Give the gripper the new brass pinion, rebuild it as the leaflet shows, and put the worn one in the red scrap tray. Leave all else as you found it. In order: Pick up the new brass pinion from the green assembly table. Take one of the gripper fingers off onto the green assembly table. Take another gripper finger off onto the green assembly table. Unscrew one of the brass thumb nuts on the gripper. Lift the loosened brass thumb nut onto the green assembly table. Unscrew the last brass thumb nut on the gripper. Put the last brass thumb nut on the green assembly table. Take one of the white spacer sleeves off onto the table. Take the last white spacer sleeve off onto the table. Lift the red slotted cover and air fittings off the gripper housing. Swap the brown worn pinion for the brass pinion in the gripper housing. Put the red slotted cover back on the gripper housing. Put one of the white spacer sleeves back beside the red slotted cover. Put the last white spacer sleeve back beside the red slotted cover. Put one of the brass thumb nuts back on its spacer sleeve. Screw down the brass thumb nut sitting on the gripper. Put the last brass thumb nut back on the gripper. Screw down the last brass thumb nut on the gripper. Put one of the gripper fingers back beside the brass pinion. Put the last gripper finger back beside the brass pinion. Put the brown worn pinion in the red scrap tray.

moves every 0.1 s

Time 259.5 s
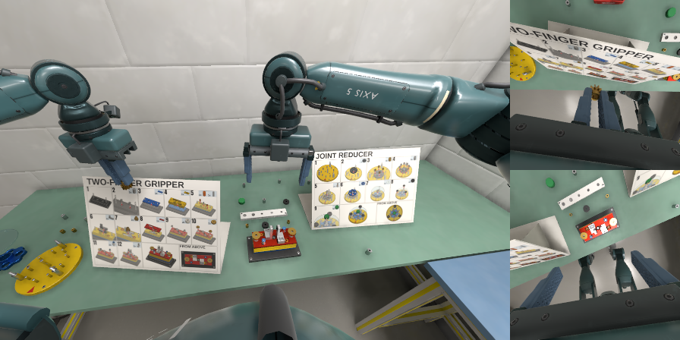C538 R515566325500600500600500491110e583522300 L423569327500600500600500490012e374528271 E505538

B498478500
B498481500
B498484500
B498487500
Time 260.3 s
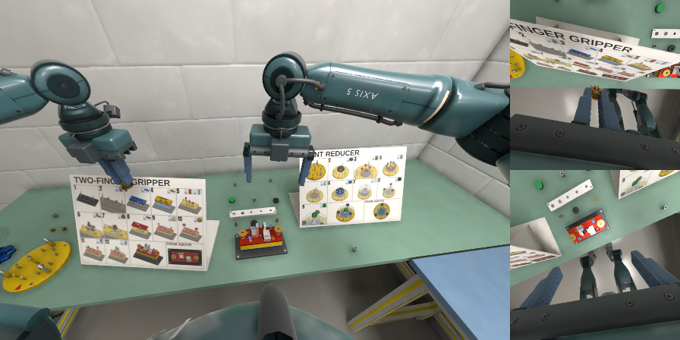C538 R515566325500600500600500491110e585522300 L423569327500600500600500490012e376528271 E505538

hold
R499501500500501500460
R499508501500509500460
R499517503500518500460
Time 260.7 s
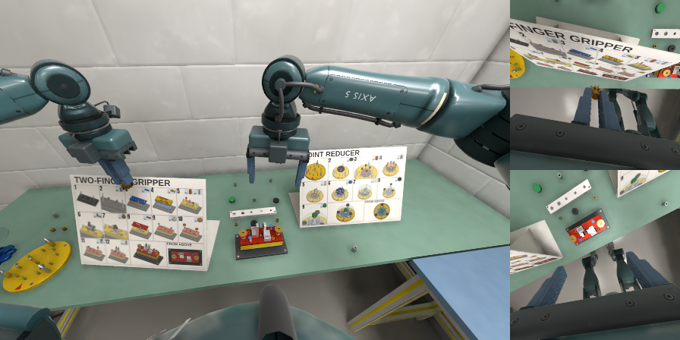C538 R514568326500600500598500482091e584522300 L423569327500600500600500490012e376528271 E505538

R497527504500529500460
R496533505500537500460
R495538506500542500460
R495541507500545500460
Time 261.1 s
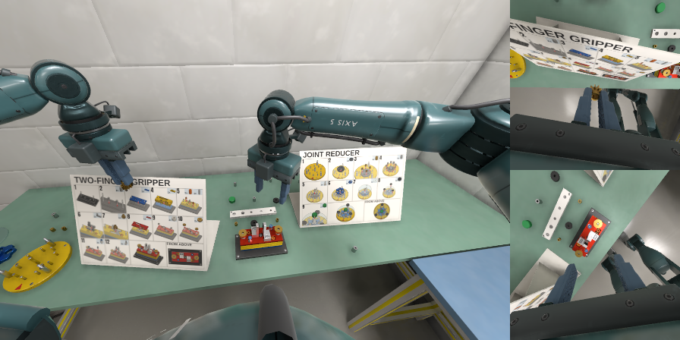C538 R513583328500600500575500434055e583527302 L423569327500600500600500490012e376528271 E505538

R495543507501546501500
R495545507501545501500
R496547505500538500500
R497546504500530500500e491519504
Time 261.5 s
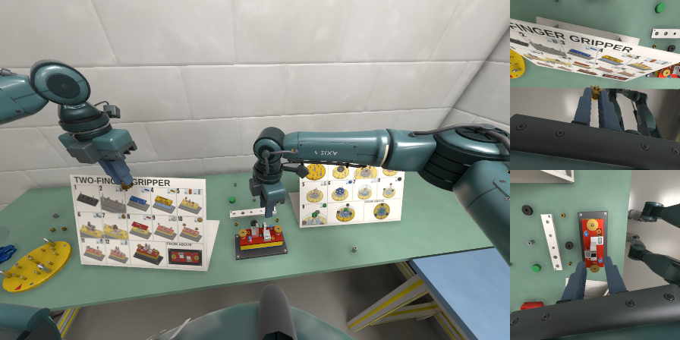C538 R511602331500600500525500403029e580536304 L423569327500600500600500490012e376528271 E505538

R498537503501519500500
R499526501501509500500
R500514500500503500500
hold
